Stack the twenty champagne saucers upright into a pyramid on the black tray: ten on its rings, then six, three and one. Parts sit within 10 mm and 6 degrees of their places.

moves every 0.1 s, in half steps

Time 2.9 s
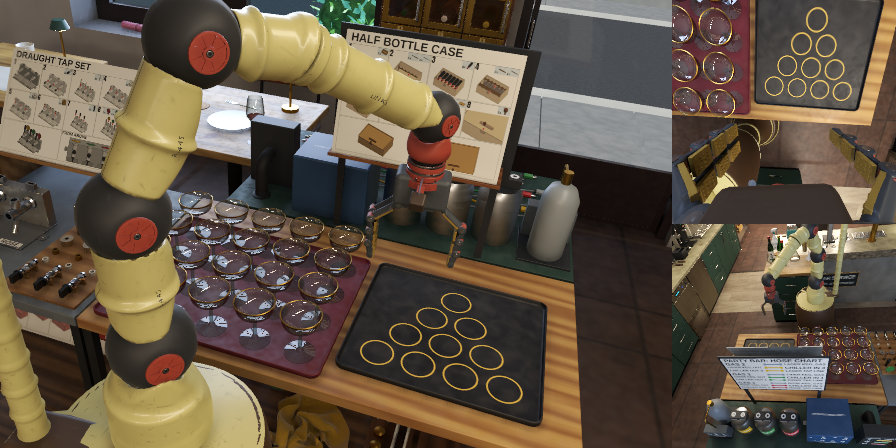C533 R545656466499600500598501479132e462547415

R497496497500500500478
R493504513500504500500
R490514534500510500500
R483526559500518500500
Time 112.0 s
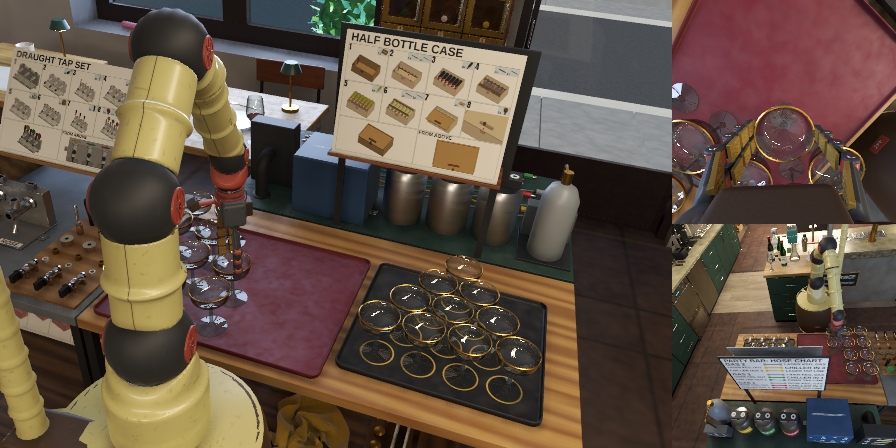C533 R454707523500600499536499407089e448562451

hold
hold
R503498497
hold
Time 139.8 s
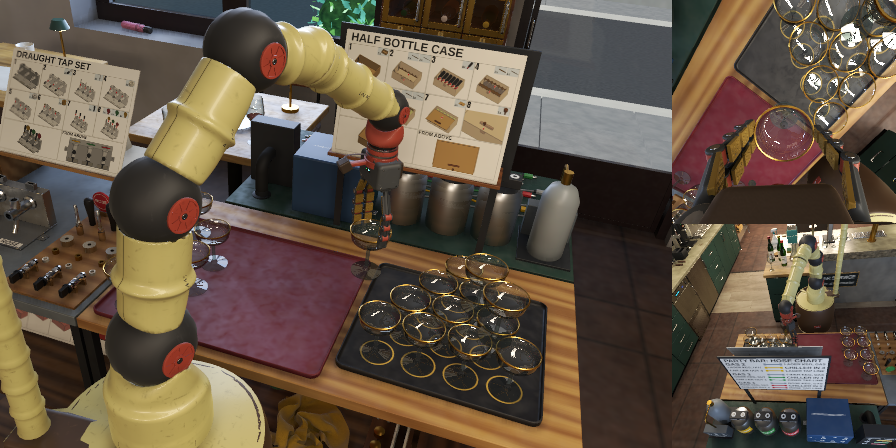C533 R534673513499600500538501408089e474557440

R582486424
R581490422
R580494424
R577496427
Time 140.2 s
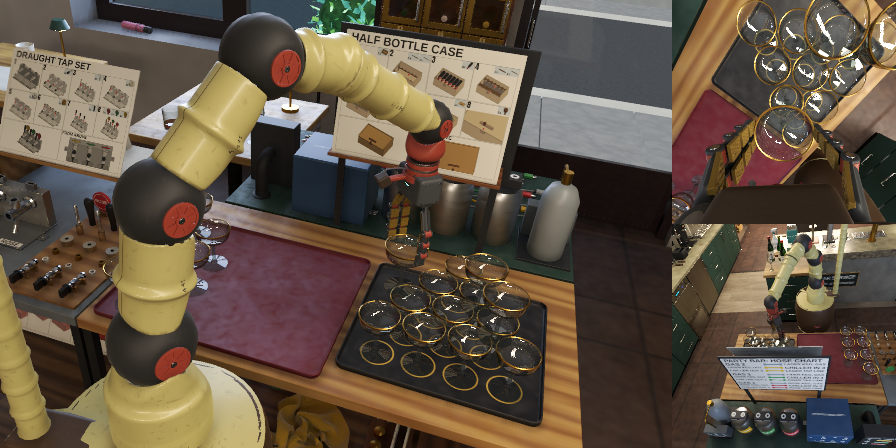C533 R552672497498600500538501408089e480557435

R573498428
R567502434
R562504440
R551506452
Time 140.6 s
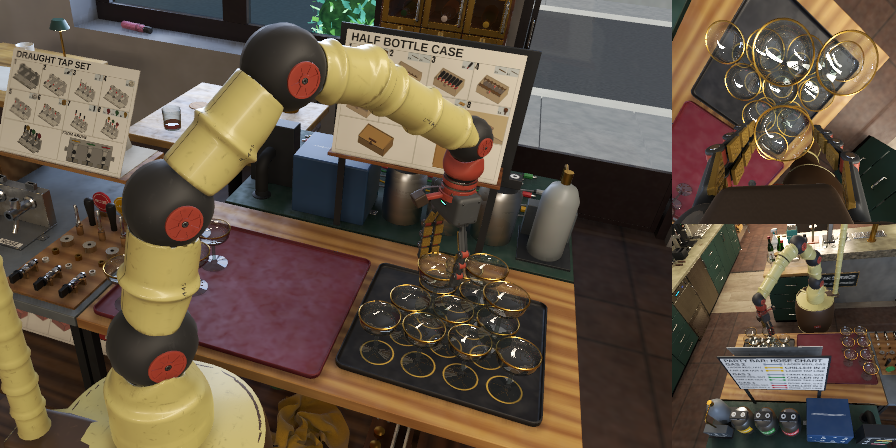C533 R565673485498600500538501408089e487559431

R537504463
R518500481
R503496494
hold
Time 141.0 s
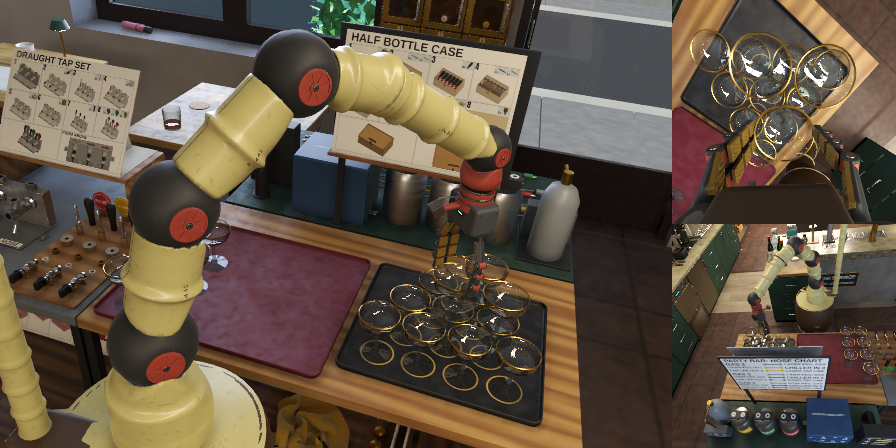C533 R572674479499600500538500408089e490560430

hold
hold
hold
R497496497
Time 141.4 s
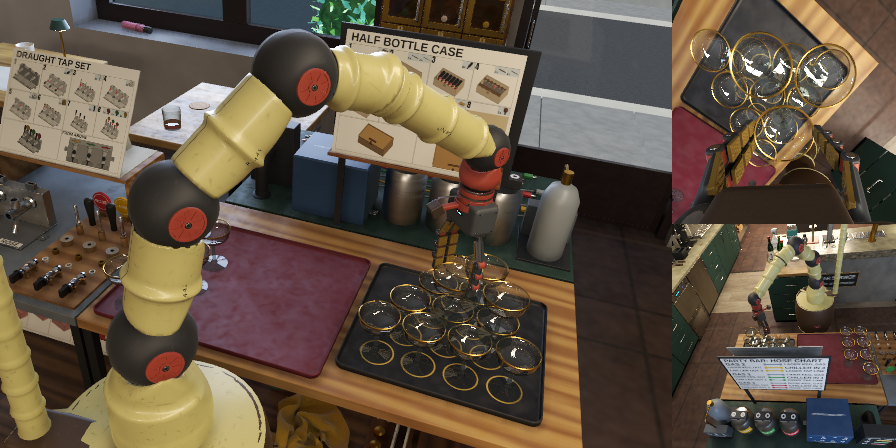C533 R572674479499600499538500408089e490560430

R494496497
hold
hold
hold
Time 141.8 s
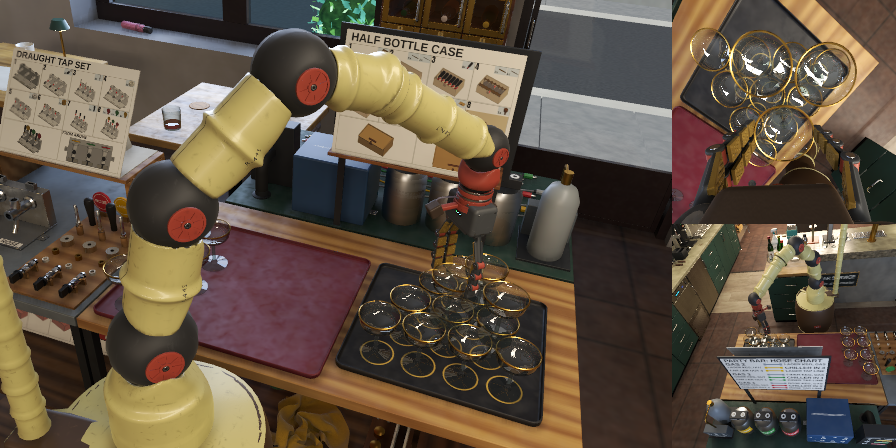C533 R572674479499600500538500408089e490560430

hold
R506506500
R510516501
R510520501
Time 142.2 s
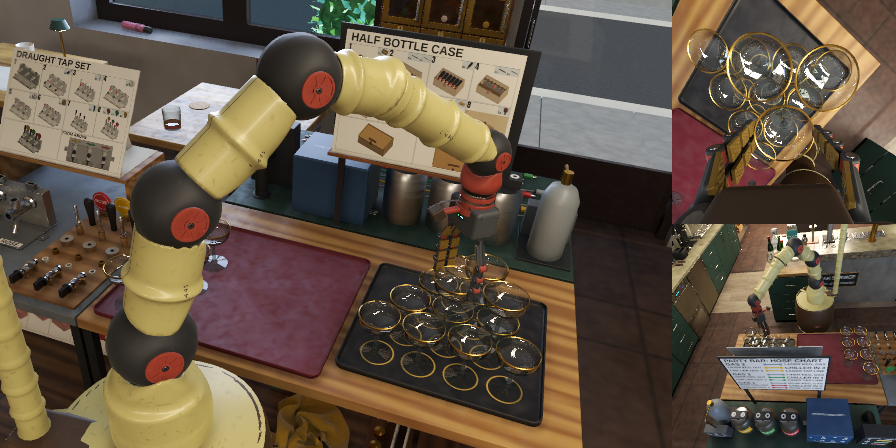C533 R573677479499600499538500408089e492561431

R507514501
R501506499
R499500499
hold
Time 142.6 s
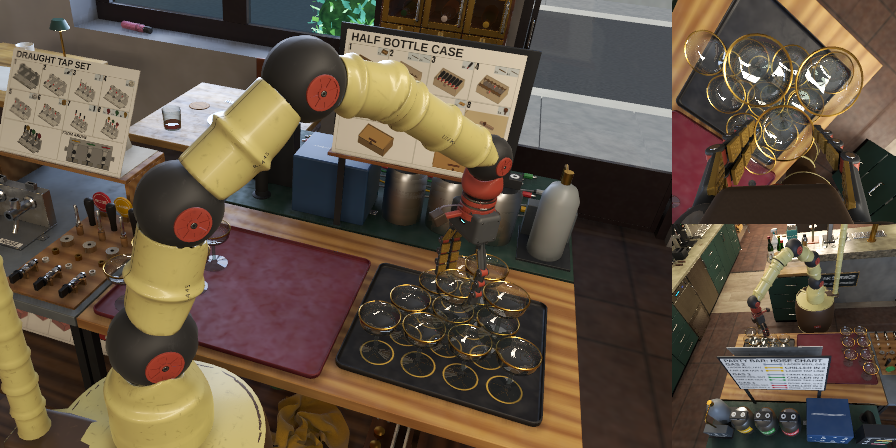C533 R574679479499600500538500408089e493562432

hold
R499496499
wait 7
R497496497500500500514
R497496497500500500511
hold
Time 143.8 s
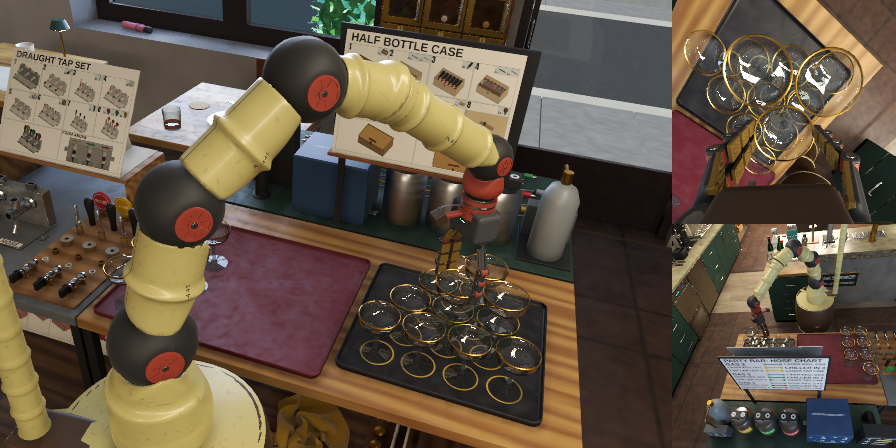C533 R574679479499600500538500408089e493563432

hold
hold
hold
hold
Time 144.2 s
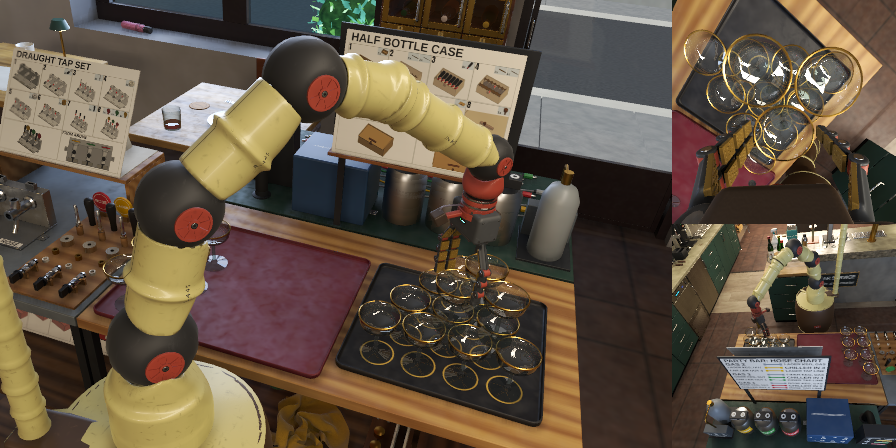C533 R574679479499600499538500408100e493563432

hold
R480480495
R460464493500502500510
R435454505
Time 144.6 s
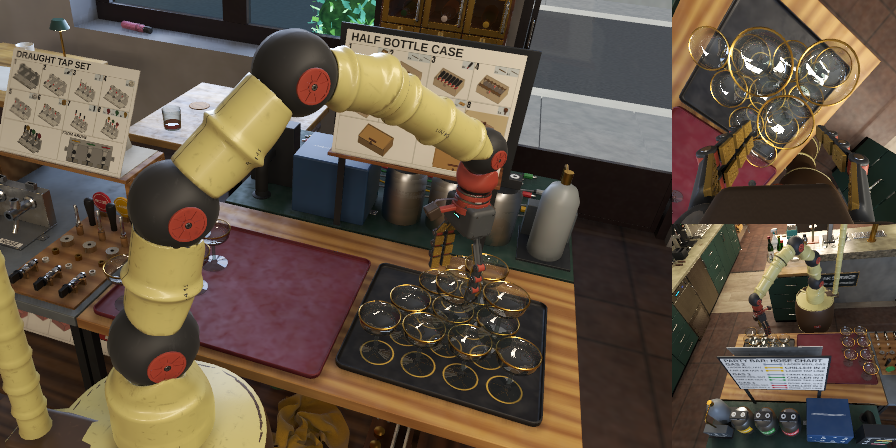C533 R571675479499600500538500407100e489560430

R419458522
R405472540500500500500
R401486550
R400500554
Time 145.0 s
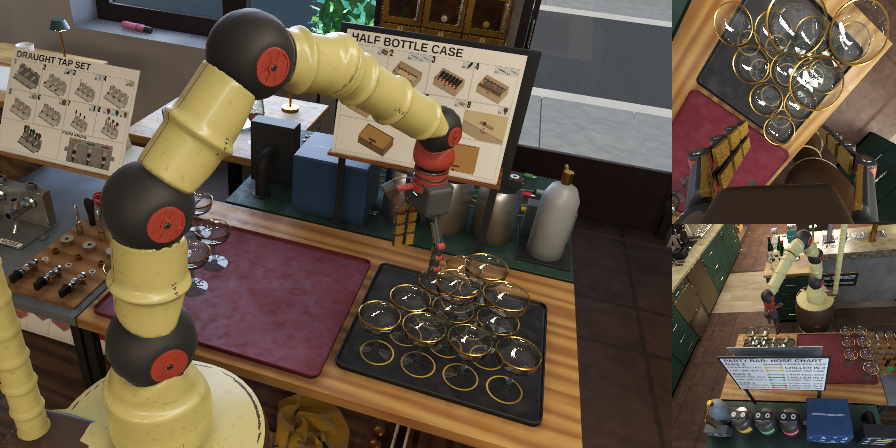C533 R550669488500600499537499407110e477555429

R400508557
R400516557
R400520557
R403522557
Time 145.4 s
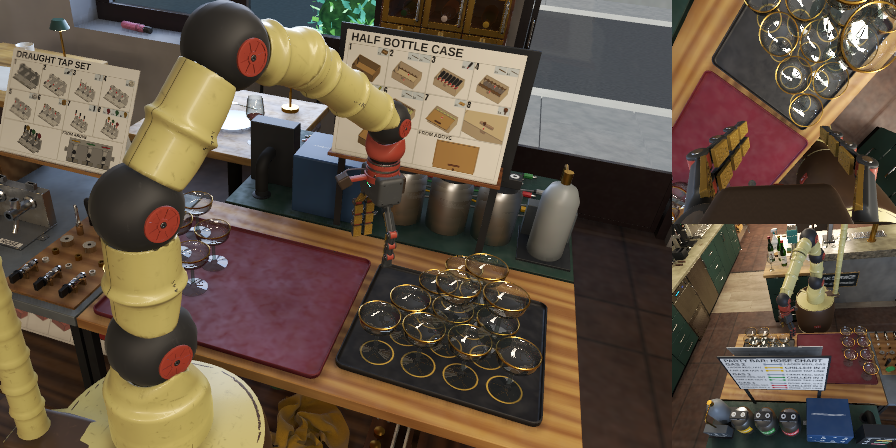C533 R529674500500600499537499407110e469553431

R404524558
R401526558
R403526560
R403524560
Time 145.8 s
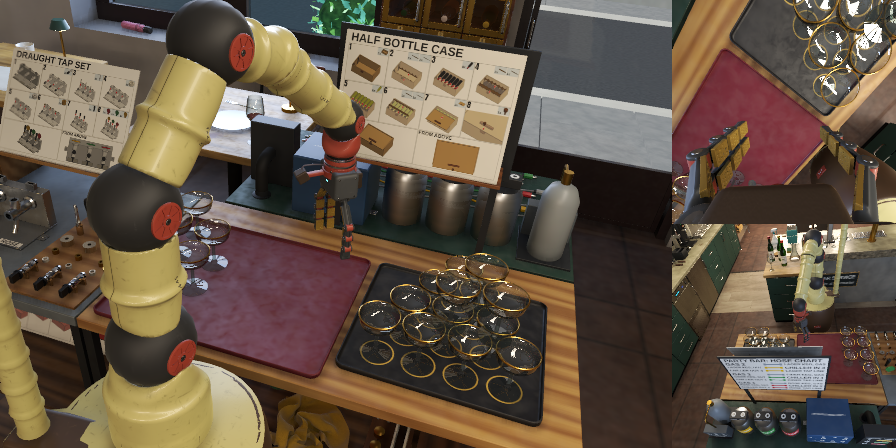C533 R511678511500600499537499407110e464554435

R404526558
R404526558
R404526558
R404526558
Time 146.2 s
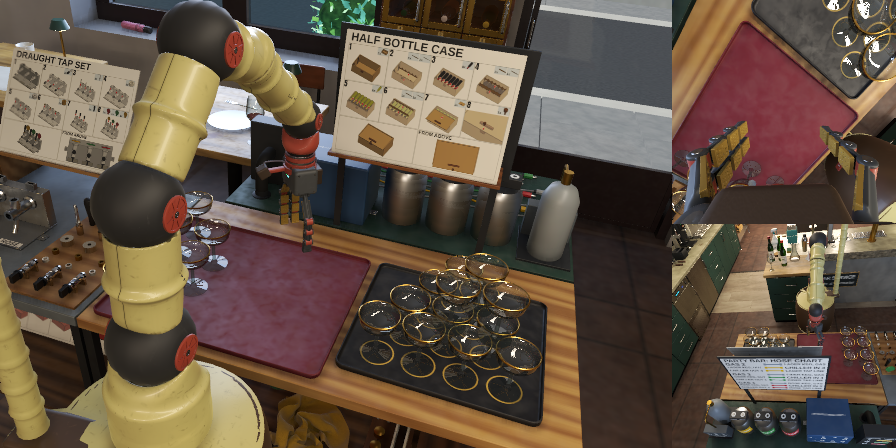C533 R488685524500600498537498407110e459556442

R404528558501498501500
R406526560
R406526560
R406526560
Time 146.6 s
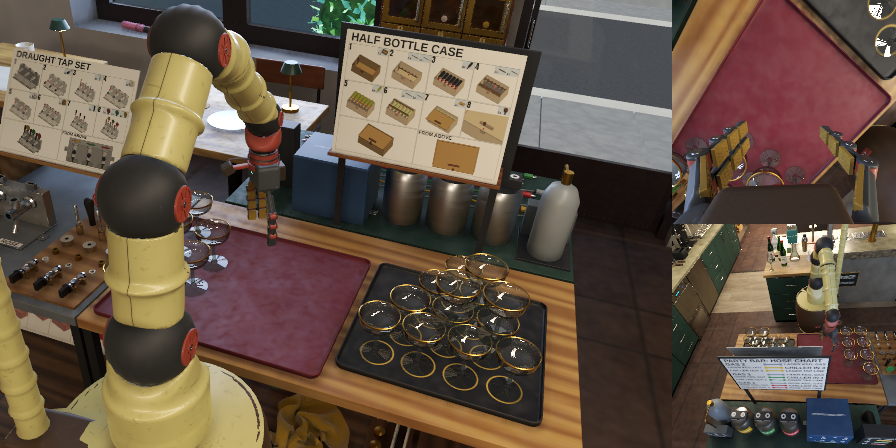C533 R468691537501600498538498407110e453560452

R406526557
R407526558
R407526558
R413524555503498503500
